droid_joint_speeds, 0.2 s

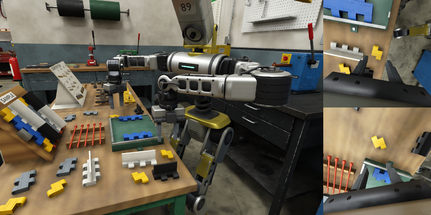R joints 82 72 -82 127 -92 91 -45, 343 -277 98, 0 1 -100, -99 -16 0, 51. L joints 91 41 -95 121 88 -86 -39, 357 125 83, 0 0 -100, -88 48 0, 51. Torso joints 409. Base. Camera 773 540 412, -64 -69 -34, -74 67 2

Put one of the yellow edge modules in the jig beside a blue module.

[0.06, 0.27, -0.11, -0.02, 0.00, -0.08, -0.48, 0.54, -0.05, -0.04, -0.32, -0.04, -0.21, 0.29, -0.04, 0.54, -0.002, 0.000, 0.000, 0.00]
